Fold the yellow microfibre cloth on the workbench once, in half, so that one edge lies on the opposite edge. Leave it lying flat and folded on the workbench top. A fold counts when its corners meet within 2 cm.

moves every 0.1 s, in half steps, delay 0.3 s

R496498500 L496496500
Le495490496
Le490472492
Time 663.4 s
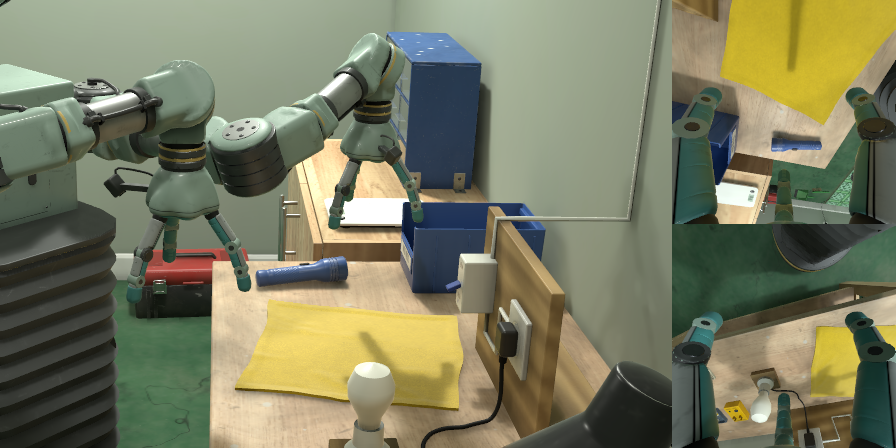C520 R453642575500600500564500577142t500418647i571541647m429541647e398591532 L516646661500600500437500423142t500582647i571459647m429459647e470611614

Le486454491
R498496499 L498496499e484440492
Le479430492
Le478424496
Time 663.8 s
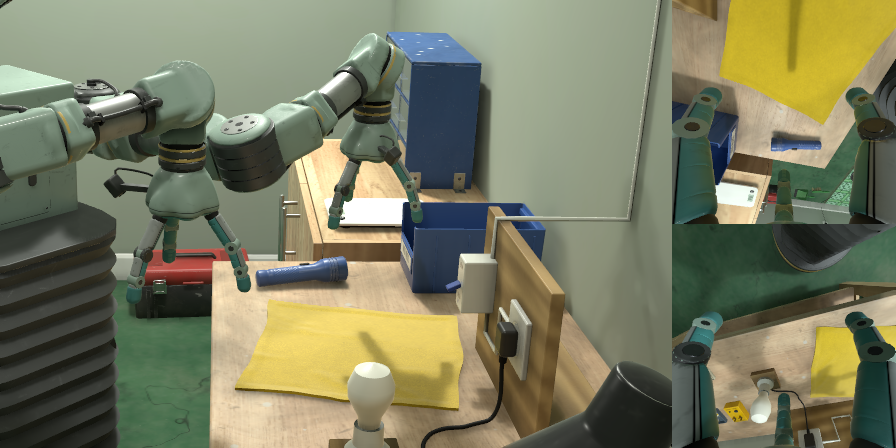C520 R453642575500600500564500577142t500418647i571541647m429541647e398591532 L516646661499600500437500423142t500582647i571459647m429459647e469608613

Le478416502
Le477412509
Le477410515
Le479410522
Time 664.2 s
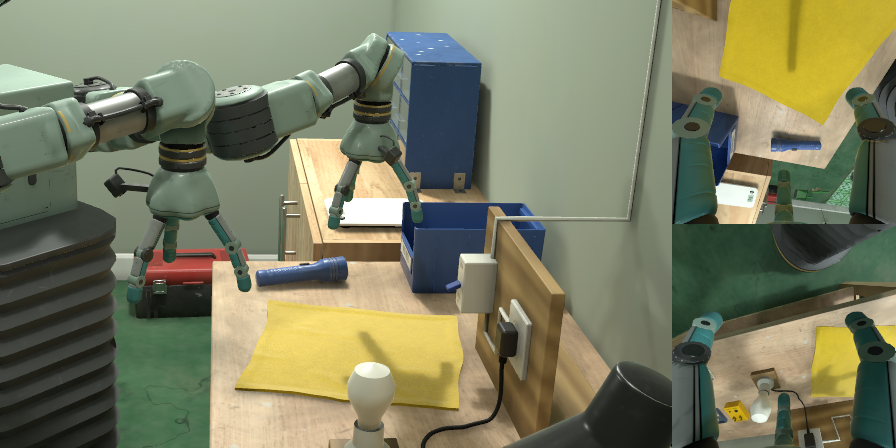C520 R453642575500600500564500577142t500418647i571541647m429541647e399591532 L516646661499600500437499423142t500582647i571459647m429459647e466595613

Le480410529
R499498504t500507500i494497500m506497500 L494496500t500493500i494503500m506503500e482420530
R506498513t500512500i490494500m510494500 L484496502t500488500i489506500m511506500e482444519
R513498522t500511500i490494500m510494500 L474496505t500489500i490506500m510506500
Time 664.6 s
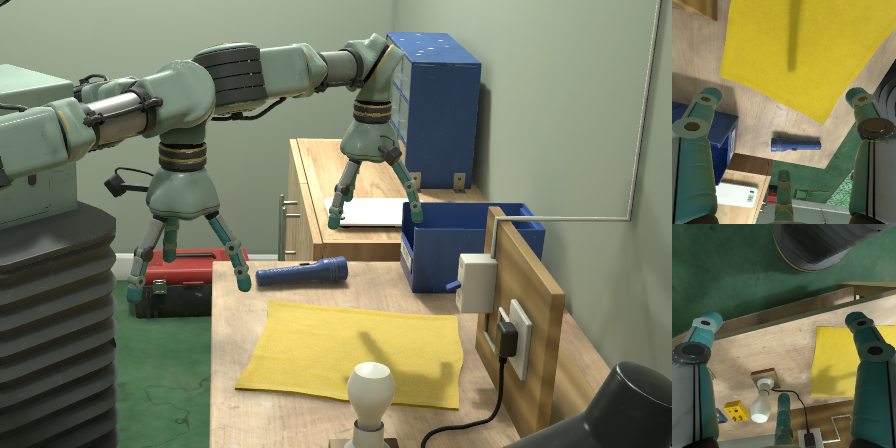C520 R453642575500600500564500577142t500418647i571541647m429541647e399591532 L516646661499600500437499423142t500582647i571459647m429459647e463584615

R521498529500498500500t500509499i491495499m509495499 L465498508500498500500t500491500i491506500m509506500
R523500535t500506500i491495500m509495500 L462498509t500494500i490506500m509506500
R524502537t500505500i490495500m510495500 L458502510t500495500i490506500m510506500
R524506537t500505500i490494500m510494500 L458504510t500495500i490505500m510505500
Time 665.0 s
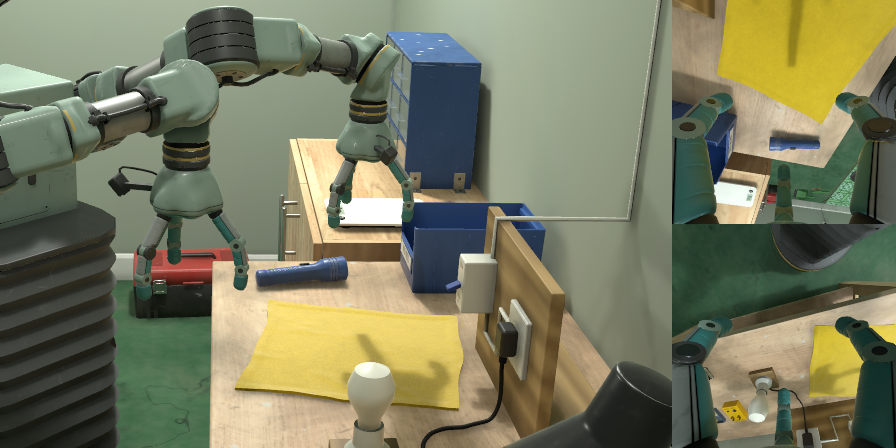C520 R455642577500600500564500577124t500430647i560535647m440535647e400591533 L514646662500600500437500423124t500570647i560465647m440465647e460573618

R524510537501498498500t500507500i490494500m510494500 L456506509500498500500t500493500i490505500m510505500
R526514538t500508500i490494500m510494500 L455510511t500492500i490506500m510505500e485498488
R526518538t500508500i490494500m510494500 L455514511t500492500i490506500m510506500
R525522540t500508500i490494500m510494500 L455520511t500492500i490506500m510506500
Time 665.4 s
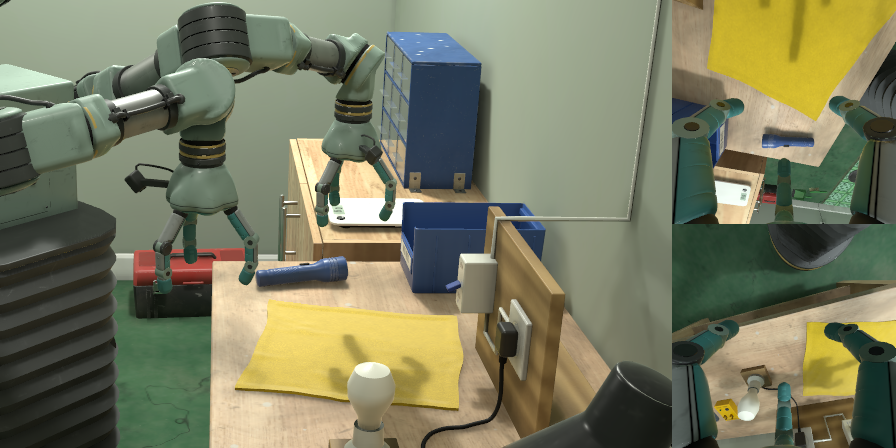C520 R459643583499600500563500578102t500437647i549529647m451529647e404591538 L508647663500600500437500422102t500563647i549472647m451472647e458572617

R525528540500498500500t500508500i490494500m510494500 L455526511t500491500i490506500m510506500
R526534538t500509500i489494500m511494500 L455530511500498500500t500491500i489506500m511506500
R526540538t500511500i489494500m511494500 L455536511t500490500i489506500m511506500
R526546538t500512500i494497500m506497500 L456540509t500488500i495503500m506504500
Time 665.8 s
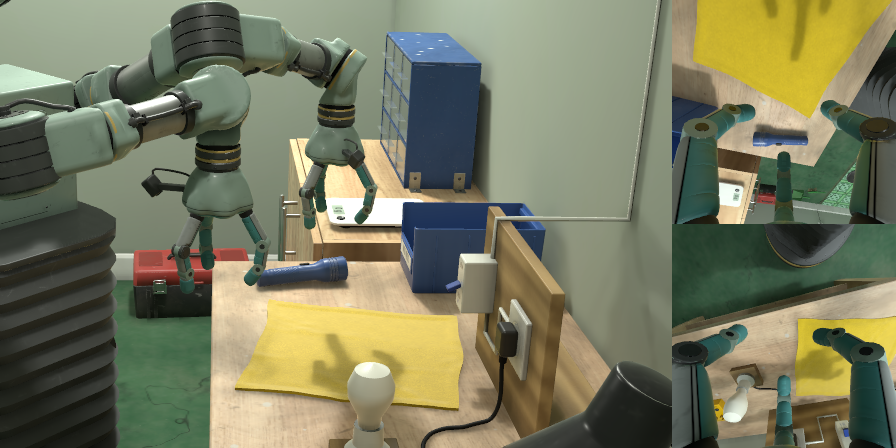C520 R464647590500600500562500578074t500448647i536521647m464521647e410594545 L500650665500600500438500422074t500552647i536479647m464479647e455572615

R524552537501498498500t500512500i495497500m505497500 L458546510500498500500t500488500i495503500m505503500e505524487
R523556535t500512500i497498500m503498500 L459550508t500487500m503502500e507526488
R521560534t500502499i496497499m504497499 L460552508t500497499i495503499m505503499e510526491
R521562529498498499500t500509497i486492495m514492495 L462556509501498498500t500490496i485509494m515509494e512524496
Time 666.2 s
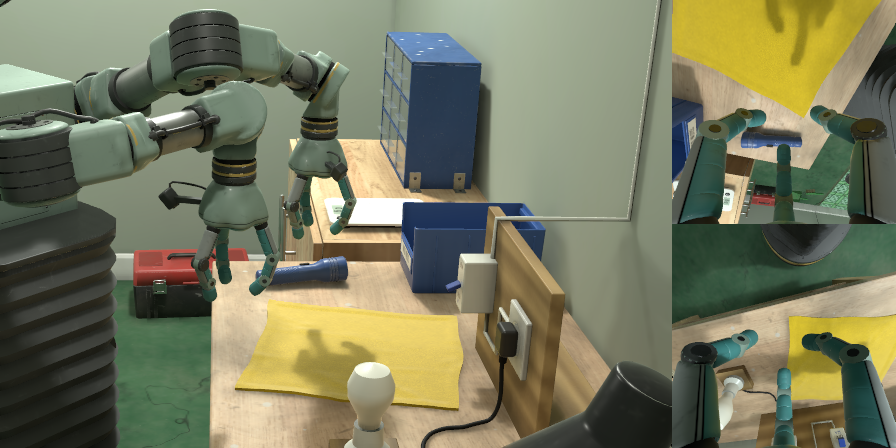C520 R468653595499600500562500579052t500460647i527516647m473516647e413598550 L495656666500600500439500421053t500540647i527484647m473484647e455574613

R519564529t500502500i499499500m501499500 L467558509t500497499i498501499m502501499e515530495
R516564525t500510498i491495496m509495496 L469558508t500490498i492505497m508505497e517536496
R514564525501498498500t500501501i506504502m494504502 L472556506500498500500t500500502i507496503m493496503e518542492
R512562520t500500501 L474554505e518542492
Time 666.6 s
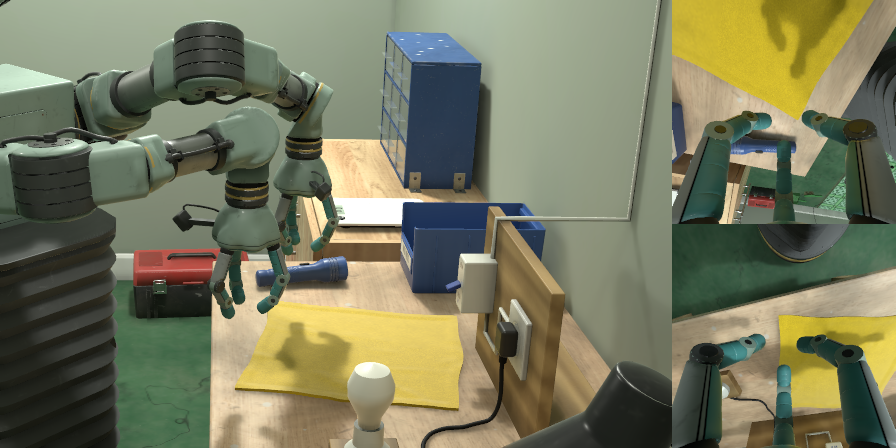C520 R472663600500600500561500579033t500470645i519511645m481511645e417604555 L489664668500600500439500421031t500529645i518489644m482490644e456577612

R511554517 L479548505
R508546514 L481542505
R505534510500498500500 L486530503500498500500
R502524507 L489520502
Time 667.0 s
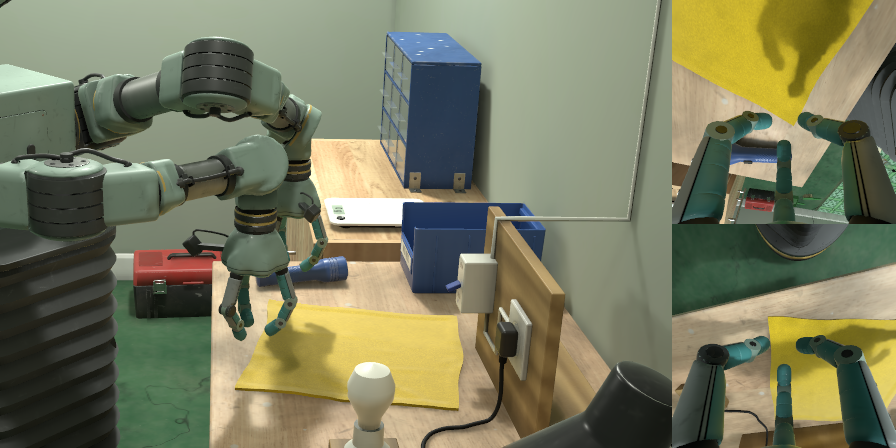C520 R475674604500600500560500580038t500472646i523513646m477513646e420613560 L485675669500600500440500420037t500527646i523487647m477487647e460584611

Ri501500500
hold
hold
hold
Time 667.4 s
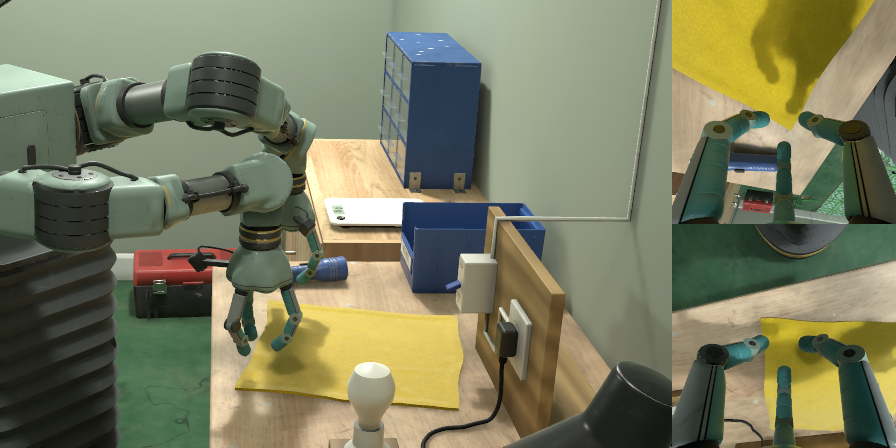C520 R476679605500600500559500580039t500472647i524514646m476514646e421616562 L483679669500600500441500419039t500528647i524486647m476486647e461587611

hold
hold
R496494500 L496496500
R494494500 L496494500
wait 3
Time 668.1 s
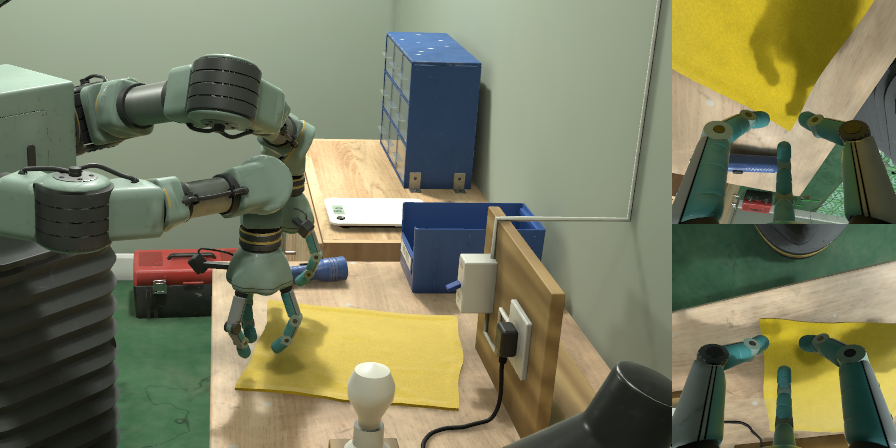C520 R476679605500600500559500581040t500472647i524514646m476514646e421616562 L483679669500600500441500419039t500528647i524486647m476486647e461588611

R497518497 L496520499
R498540495500498500500 L494542498500498500500
R498558493 L493558497e515558493
R498562493 L494560498e514558492
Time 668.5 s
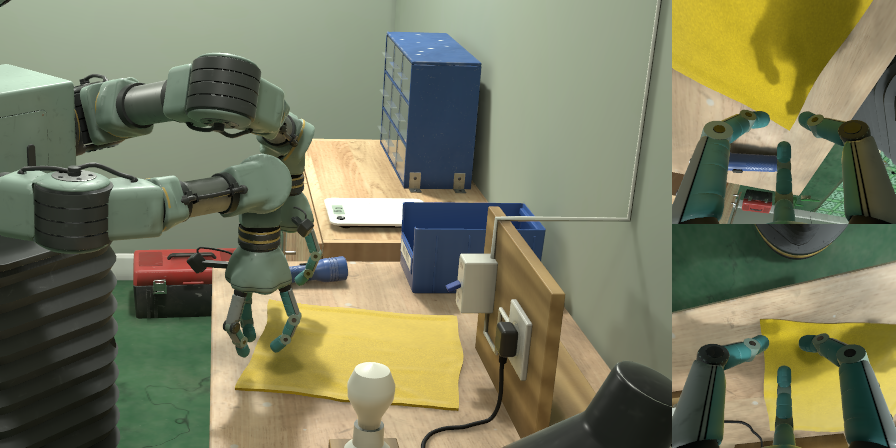C520 R476679605500600500559500581040t500472647i524514646m476514646e421616562 L483679669500600500441500419039t500528647i524486647m476486647e461588611

R497552497 L496550499e512548496
R496538499 L496536500e508538497
L496520500e503524497
Le503512499
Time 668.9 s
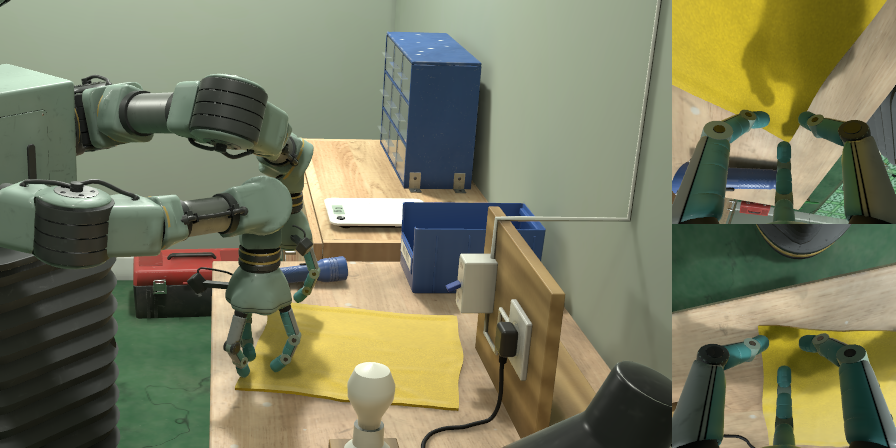C520 R476688604500600500559500581040t500472647i524514646m476514646e420621562 L482688669500600500441500419039t500528647i524486647m476486647e463595610

Rm499500500
Lm499499500
Lt500501500
Ri500500501m499500501
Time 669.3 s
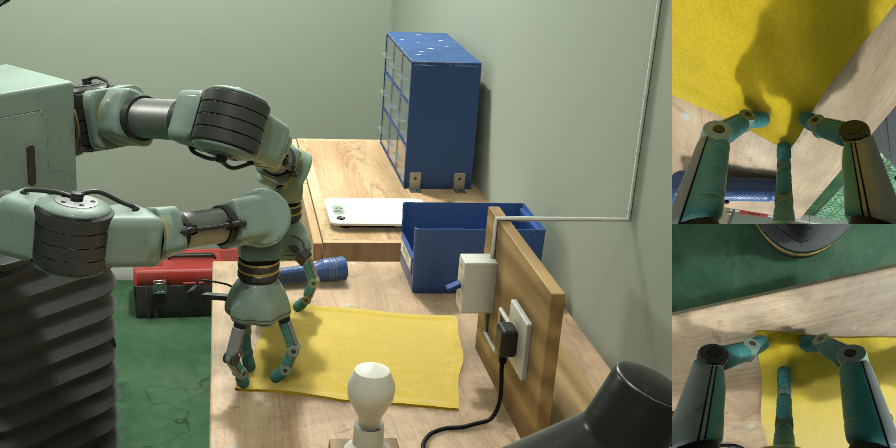C520 R476691604500600500559500581040t500472646i524514646m476514646e420624562 L482691669500600500442500419039t500527647i524486647m477486646e464599610

Rt500504500i497498501m502498501 Lt500496500i496502500m502502500
R497502503t500505500m503498500 L497504497m503502500
R498504506i496497500m504497500 L498504495t500496500i496502500
R499504508t500505500i495497500m505497500 L497504490t500495500i496502500m503502501
R499504508t500505500i495497500 L497504490t500495500i496502500m503502501
R498504510i495498500m505498500 L496504488t500495500i497503500
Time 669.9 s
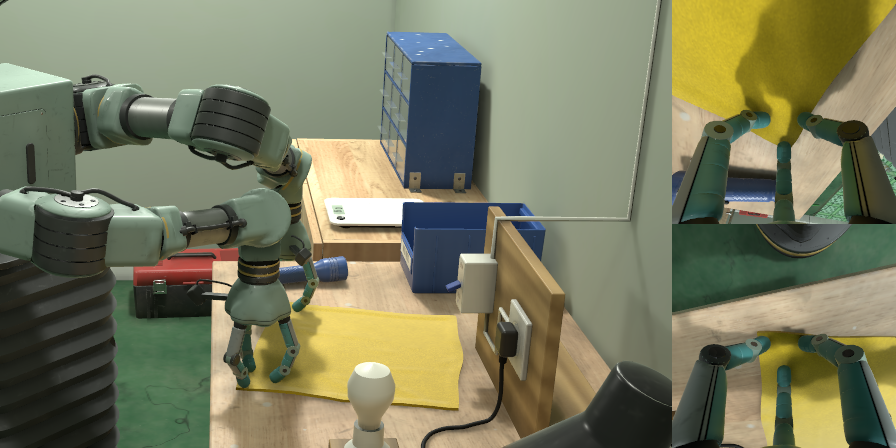C520 R476691605500600500559500581036t500475646i523513647m477513647e420624562 L482691669500600500442500419035t500526647i522487646m478487646e464599610

R498504510t500505500i495498500m505498500 L496504488t500495500i497503500m504502500
R498504510t500505500i495498500m505498500 L496504488t500495500i497503500m504502500
R498504510i495498500m504498500 L496504488500500500500t500495500m504502500
R498504510t500504500i495498500m504498500 L496504488t500496500i497502500m503502500
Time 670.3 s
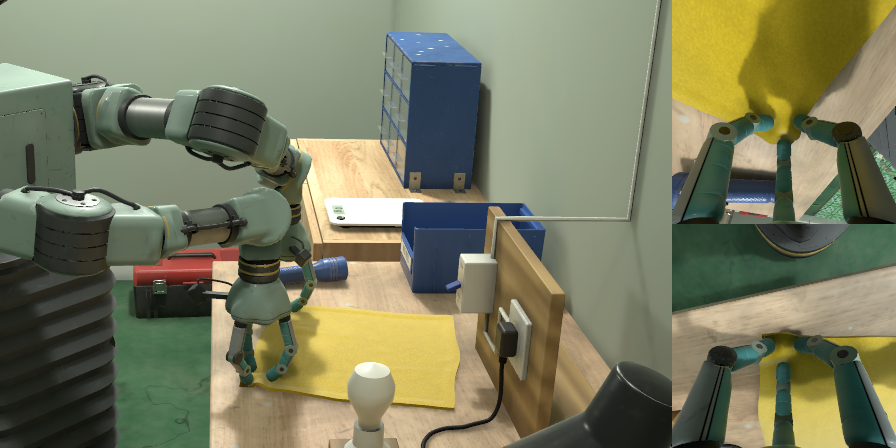C520 R476691606500600500559500581026t500480646i519510647m481510647e421624563 L482691668500600500442500419026t500520647i518489646m481489646e463599609

R498504510t500504500i495498500m504498500 L498502489t500496501i498502501m503502501
Rt500504500m504499500 Lt500496501i498502501m503502501
Rt500504500i496498500m504499500 Lt500496501i498503501m503502501
R499504504t500505500i496498500m505499500 Lt500495500i497503500m504503500
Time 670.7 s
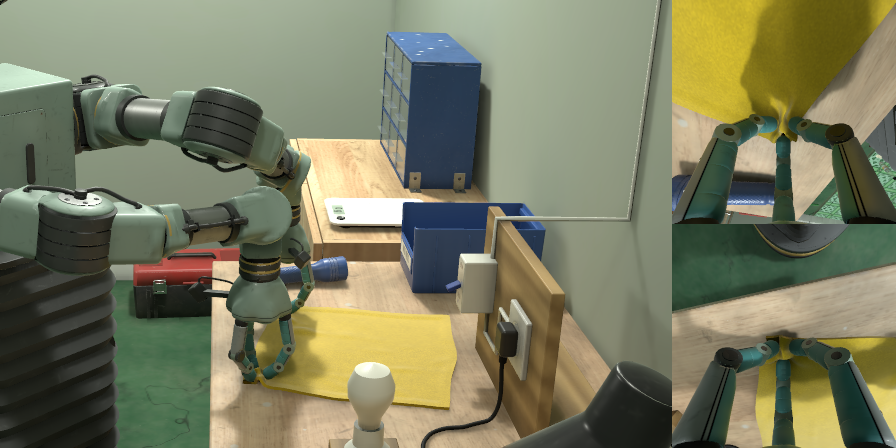C520 R476691607500600500559500581014t500486646i514507646m486507646e421624565 L482691666500600500442500419016t500514646i514491646m485491646e462599608

Rt500500499i495498500m505498500 L499504497t500494500i496503500m504504500
Ri494498500m506498500 Lt500498499i495504499m501501499
Rt500507497i492496496m508497496 Li495504499
Rt500518491i481490486m520490486 Lt500491495i492506495m509506495
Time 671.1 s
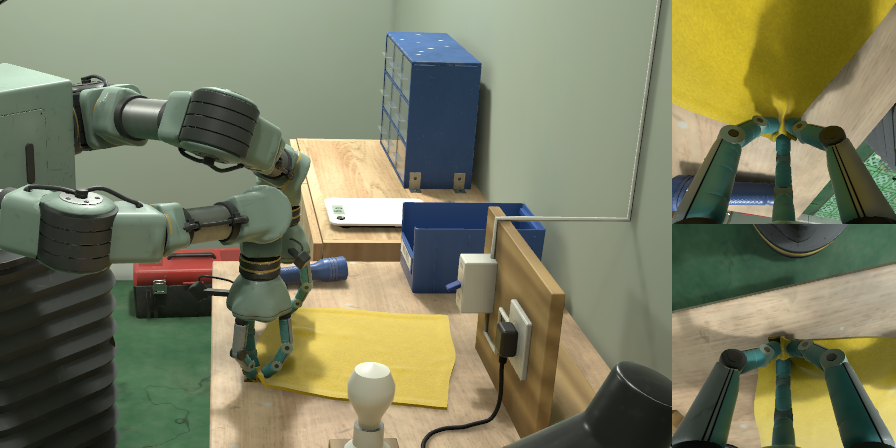C520 R476691608500600500559500581009t500488647i511505647m488506647e421624565 L482691665500600500442500419010t500510648i512492647m487492647e461599607

R498504499t500527484i471484474m530485475 Lt500480490i480513486m522514487
R496484499502500494500t500528482i468482471m532482471 L496486499t500472482i470518474m532519475
R496458500502500488500 L496460499t500471480i468520472m533520473
R494426500505500482500m531482472 L496426500
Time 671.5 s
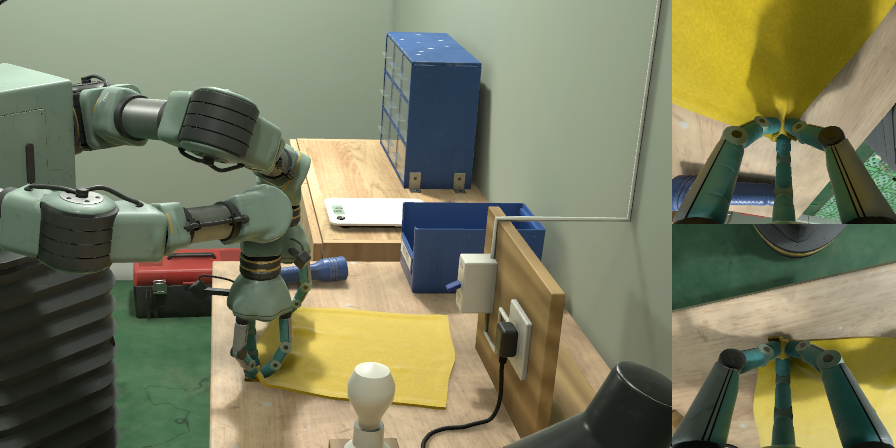C520 R476691608500600500559500581005t500489646i509505647m491505647e421624566 L482691665500600500442500419008t500509647i510493647m488492647e461599607

R491396501506500479500 L493396502e468410505
R487384499508500479500 L491382501e460400508
R487384499508500479500 L491384501e456402509
R490402498508500479500 L491400501m530519474e459422508
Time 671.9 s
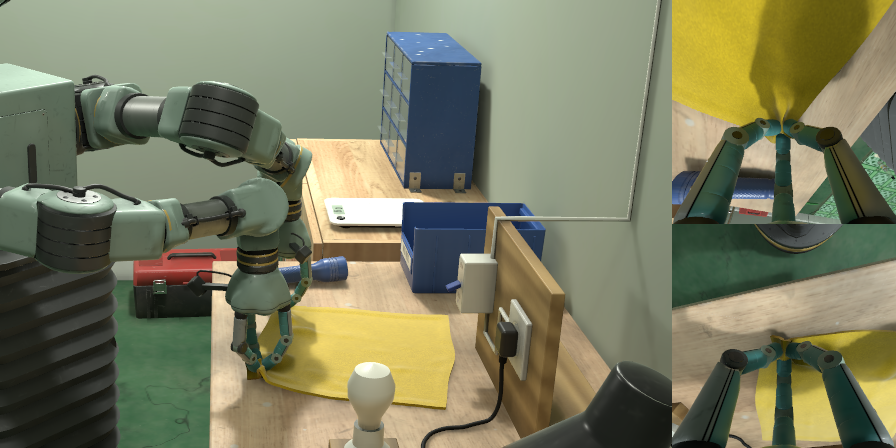C520 R477687608504600501559496581004t500490646i508505646m491505646e420622562 L482687665500600500442500419003t500507647i508493646m491494645e460595607

R492422499507500481500 L493422502e466442506
R494450500506498485500 L495450502
R496470500 L496472500
R496486500
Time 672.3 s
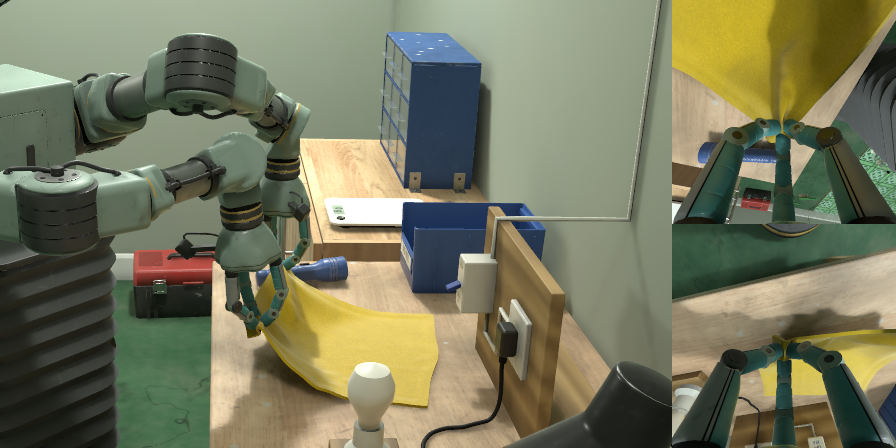C520 R475668608517598506557485581004t500491646i508505646m491506646e417612553 L481668665501600500442500419003t500507647i508493646m491494645e452577609

hold
hold
hold
hold
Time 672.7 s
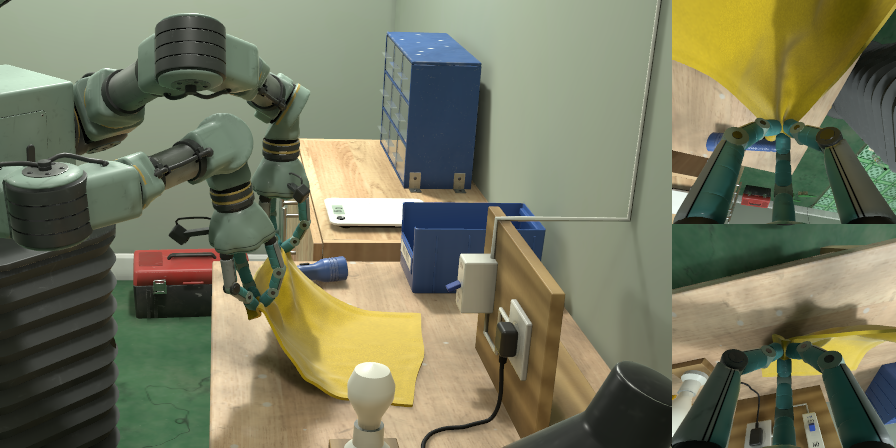C520 R475663609522597508556481581004t500491646i508506646m491506646e416611552 L481663665500600500442500419003t500507647i508493646m491494645e450575609

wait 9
R529498496503502493500 L529498496
R561502491506502485500 L563500492
R595512487509502478500 L597510488e543532512
R611522485507500475500 L615522486e555542519
R618538483507500475500 L622538484
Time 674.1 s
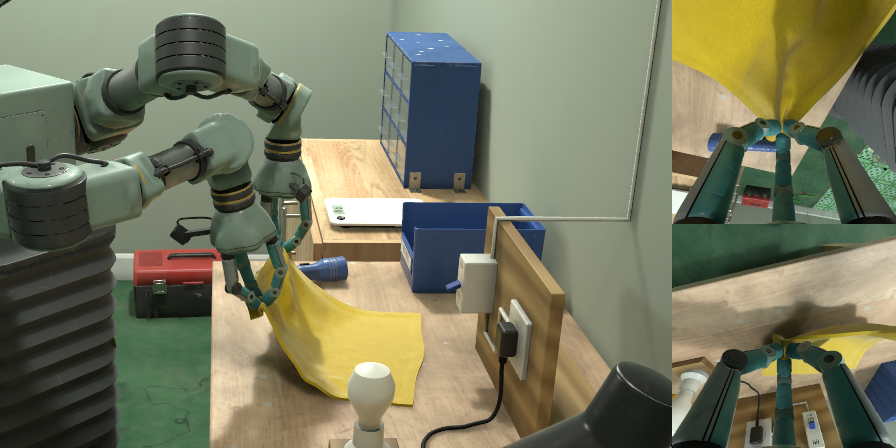C520 R477663608524597508556479580004t500491646i508506646m491506646e416611551 L483663665500600500442500419003t500507647i508493646m491494645e450575609

R615552484507500475500 L619554486501502498500
R606566485508502473500 L608568486
R594574484508502473500 L595576487e561584525
R576576486508502473500 L579576489
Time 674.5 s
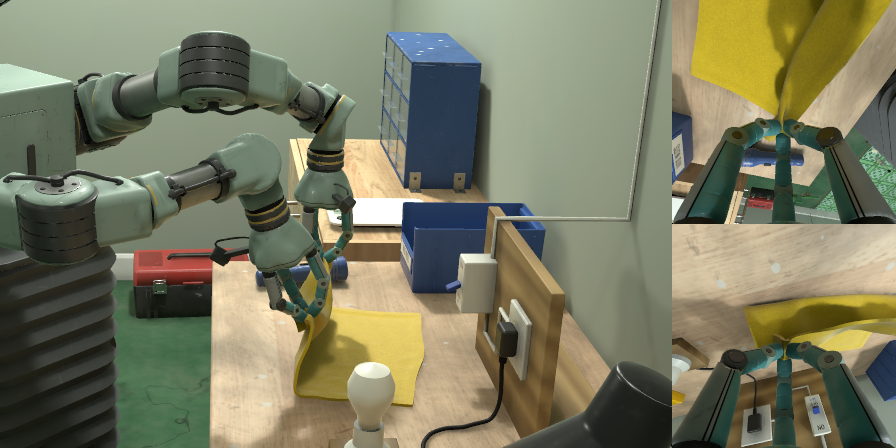C520 R495667606535593512553469579004t500491646i508506646m491506646e418617556 L501668662499600500442500419003t500507647i508493646m491494645e458580612

R562572489508500473500 L565570493
R545558494 L548558493
R532544495 L534544496
R516526498 L519526496
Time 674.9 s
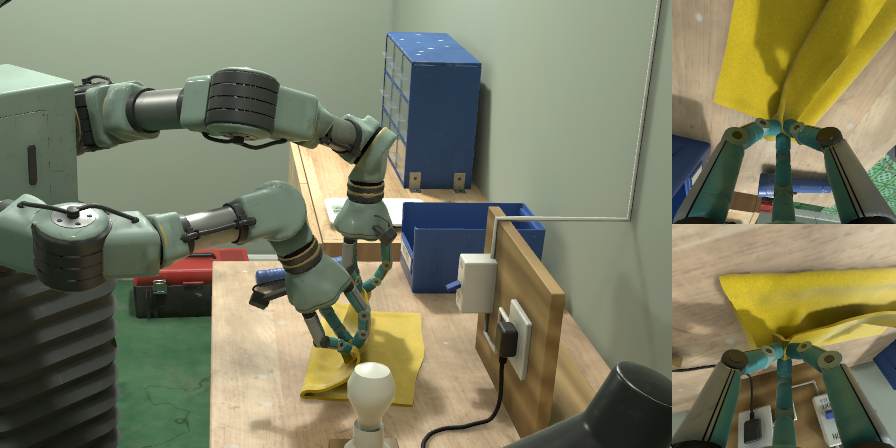C520 R511679604547587516549459577004t500491646i508506646m491506646e420628562 L516680661499600501441500419003t500507647i508493646m491494645e467593615

hold
hold
R498498499501502498500
hold
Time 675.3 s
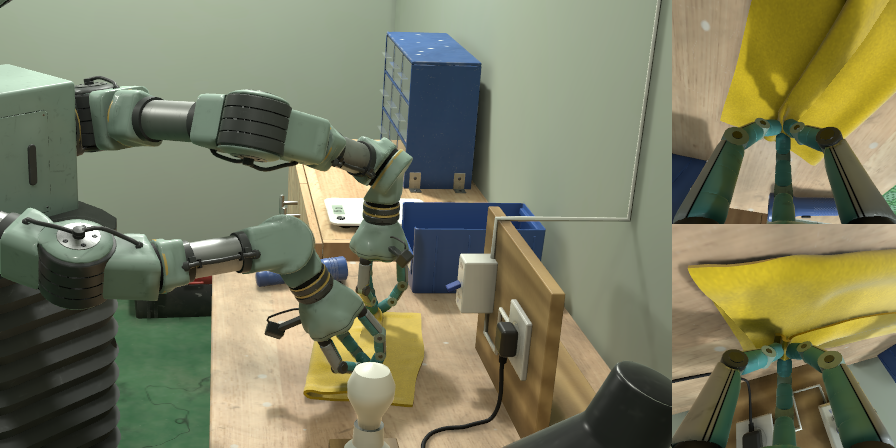C520 R516686603552583518546455576004t500491646i508506646m491506646e420635566 L522687660500600500441500419003t500507647i508493646m491494645e472601617

hold
hold
hold
hold
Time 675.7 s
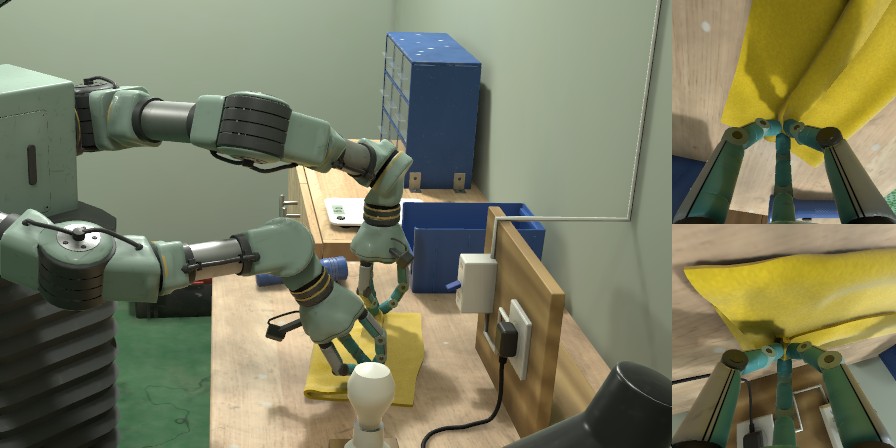C520 R517687603553583518546454576004t500491646i508506646m491506646e420636567 L522687660500600500441501419003t500507647i508493646m491494645e472602617

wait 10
L504498500
L509496499
L509496499
L504496500
hold
hold
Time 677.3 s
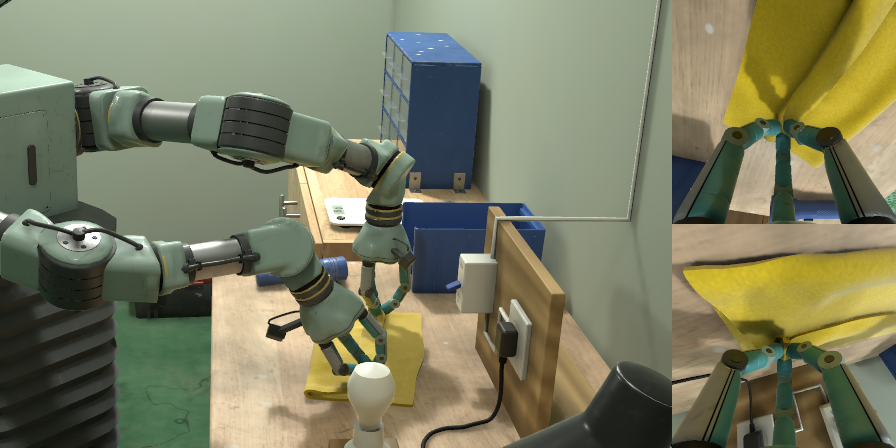C520 R517687603553583518546454576004t500491646i508506646m491506646e420636567 L523687660500600500441501419003t500507647i508493646m491494645e472602617

hold
R496494500t500521486i474483477m527484477 Lt500477484i474518477m526516479
R496490500t500499496i495496492m506496492 L498496499t500500495i495506492m506504493
R496488500t500474501i521511500m480511500 Lt500523500i521491500m480489501
R496486499t500468502i531517501m471516501 L498494499t500534500i530485501m470483502
R496488499t500467502i533519502m467519501 Lt500534501i534481502m466480503
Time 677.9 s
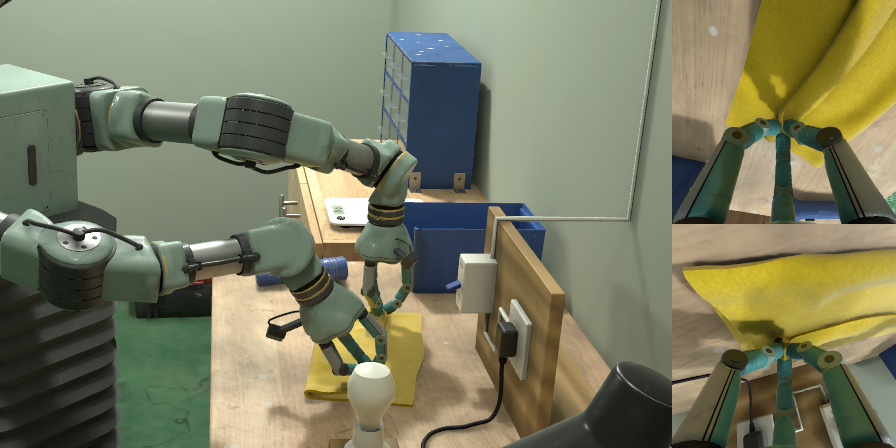C520 R517686603553583518546454576004t500491645i508506646m491506647e420636567 L524687660500600500441501419004t500508647i508493646m491494645e472602618

R496486499t500483500i519510500m481511500 Lt500520500i519489501m481489501
R496488500i507503500m493504500 L496494500t500507500i507496500m494497500
R496486500t500499500 L496492500
R491480501i499500500m501499500 L491484501i499501500
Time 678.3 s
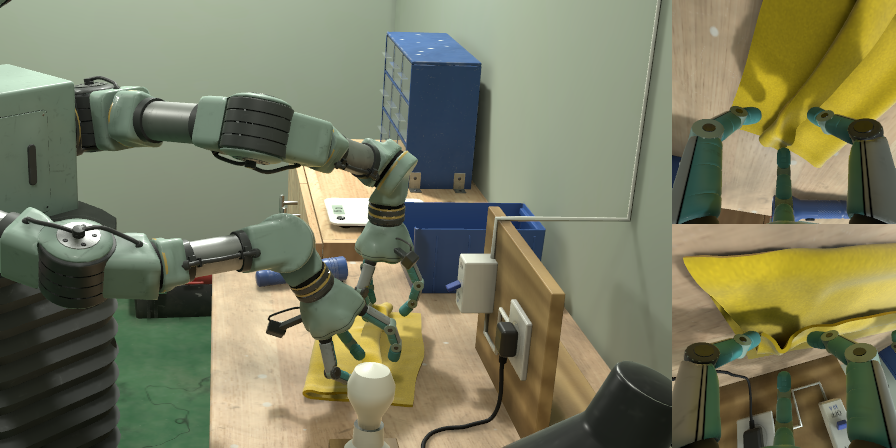C520 R517685603553583518546454576073t500456646i539523646m461523646e420635566 L524687659500600500441501419074t500544647i539477647m461477647e472602618

R485470501i499500500m501499500 L487472501
R470454501 L471456502
R454440504 L455442504e478450490
R435432507 L438432506
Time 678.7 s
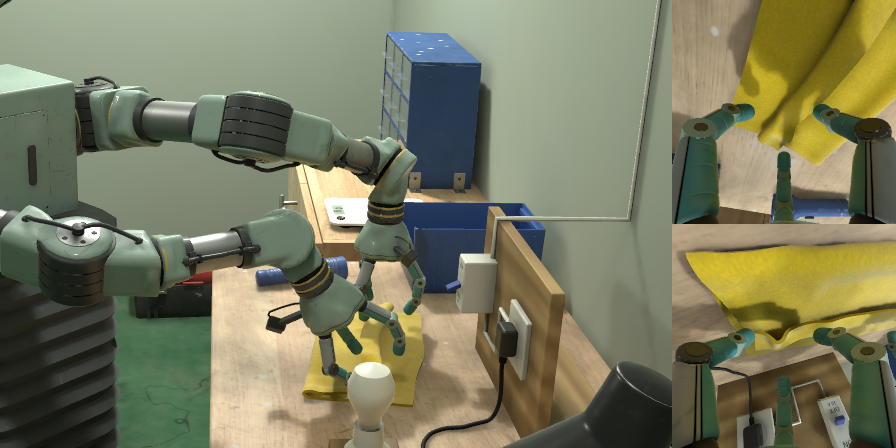C520 R516682603553583518547454576075t500455646i539523646m461523646e420634565 L523685660500600500441501419075t500546647i540477647m461477647e472601617

R422430509 L424428509
R410430506 L411430509
R404432504 L404432510
R403436501 L403436512499500502500e449436483
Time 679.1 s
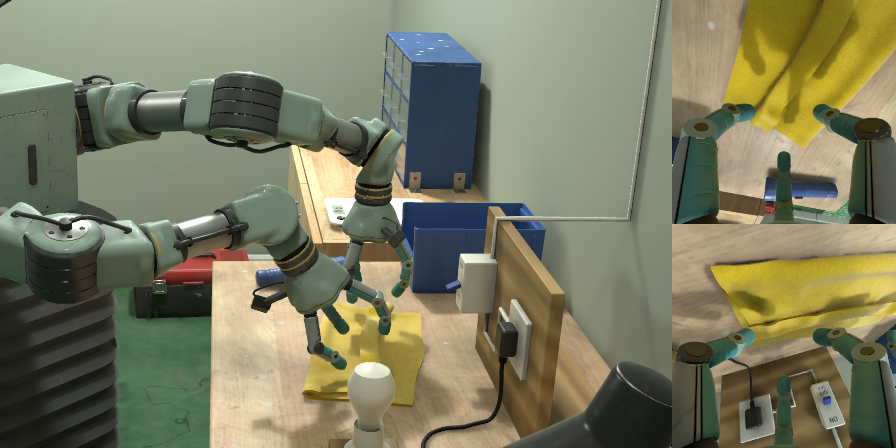C520 R508673604553583518546454576074t500455646i539523646m461522647e417629556 L515676660501600500441501419074t500545647i539478647m461478647e467591615

R405440502 L408440512e451438488
R418450503 L419448510
R433458502 L433458508
R452470501 L453470506
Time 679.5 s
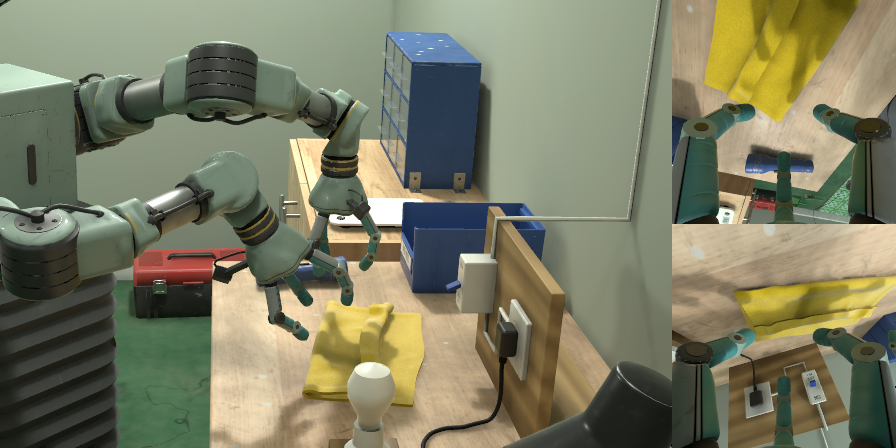C520 R495664605554583518546454576074t500455646i539523646m461522647e414625548 L503667662501600500441501419074t500545647i539478647m461478647e461584612

R468480500 L469480503
L482488502
hold
hold
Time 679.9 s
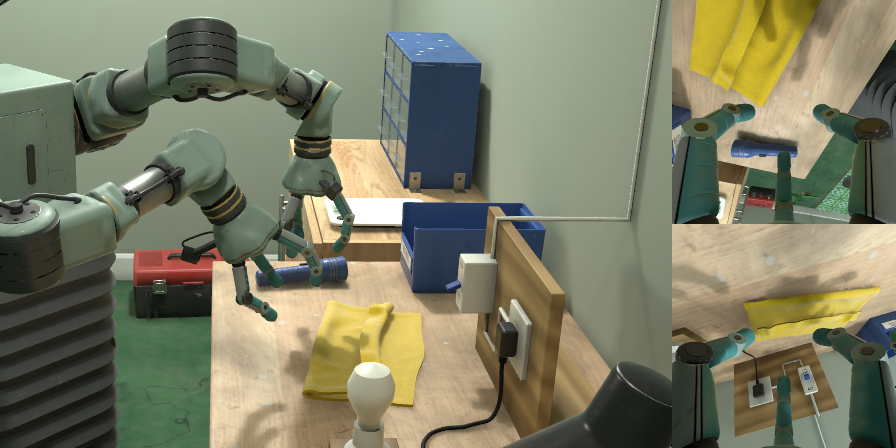C520 R485658605553583518546454576074t500455646i539523646m461522647e410620542 L493661663500600500441500419074t500545647i539478647m461478647e454576611

hold
R524496505502500494500 L523496496502500490500
R550500510502500490500 L550500493503500480500
R569510516503500486500 L568510490504502472500e503536482
R575524518504500484500 L571524489505502470500e507548481
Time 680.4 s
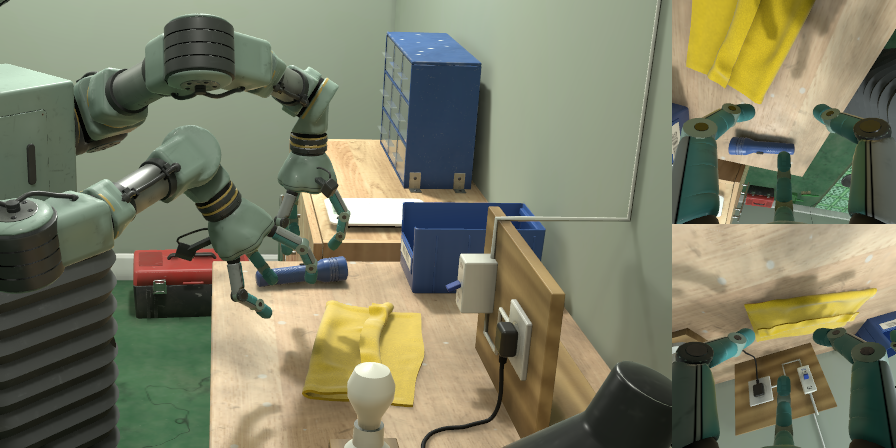C520 R484657605553583518546454576074t500455646i539523646m461522647e410620541 L492660663500600500441500419074t500545647i539478647m461478647e453575611

R568544518505500482500 L566544489503500469500e511564476
R562566517505500482500 L560566489506500468500e513584473
R555586513505500482500 L553586490504500467500
R551598511505500482500 L549598491504500467500
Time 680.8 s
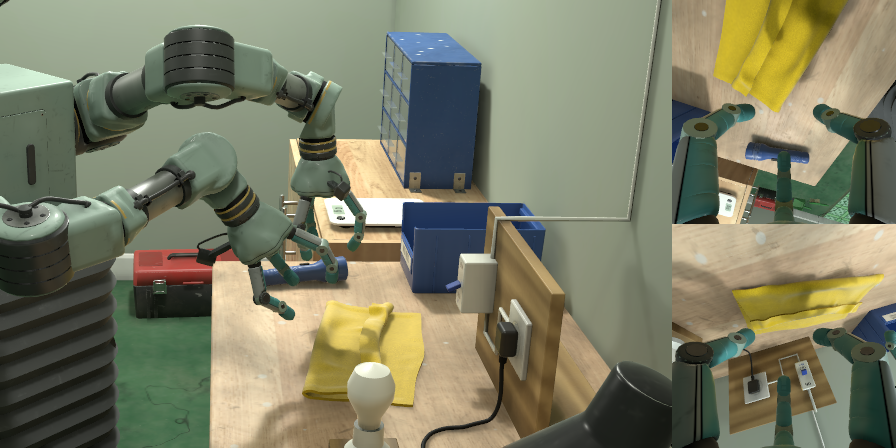C520 R494659607558579519544450575074t500455646i539523646m461522647e412623545 L501662662512599502441509420074t500545647i539478647m461478647e454579609

R549594506505500482500 L548594493504500467500
R548582503504500484500 L547580494506500468500
R542554501502500488500 L543554495505500476500
R542528497 L541528494
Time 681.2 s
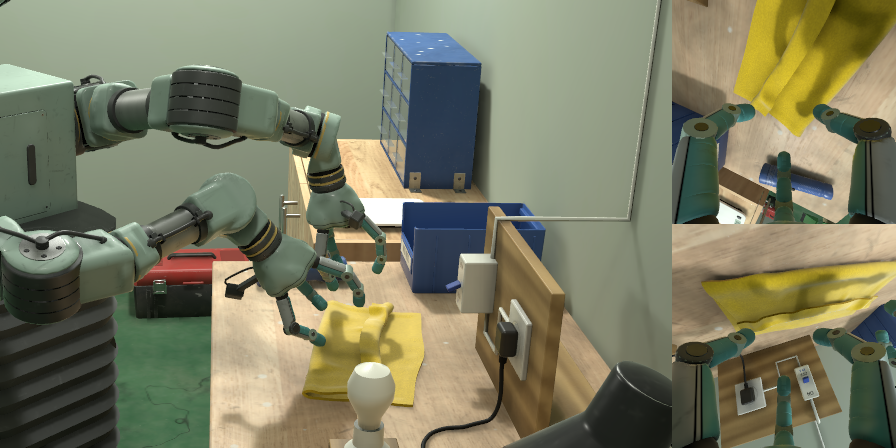C520 R505673610565573521538444573074t500455646i539523646m461522647e413639552 L512676660530595504444521420074t500545647i539478647m461478647e456598604

R552508494 L556510494e519522512
R565500493 L574502492
R578498491 L587498490
R580494492 L589494491
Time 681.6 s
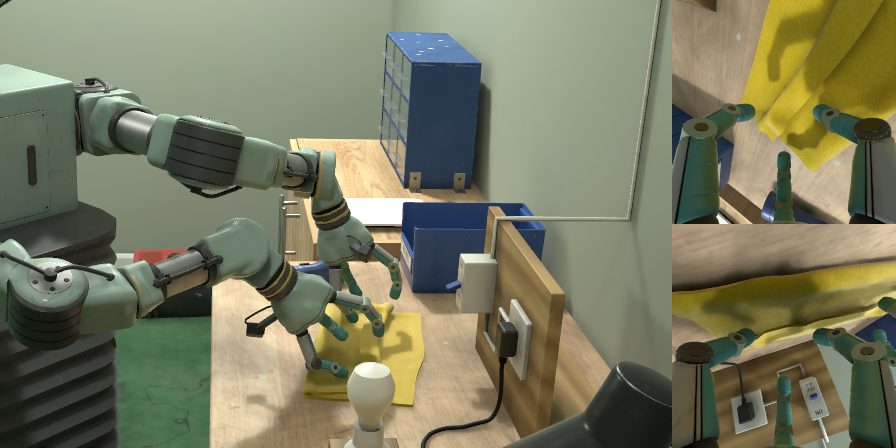C520 R512682610569569522535441573074t500455646i539523646m461522647e413645556 L519685660541591506447529421074t500545647i539478647m461478647e456608602

R560478493 L569478492
R534458496 L540458496
R492440499 L496440499
R454428504 L456428503e476444489
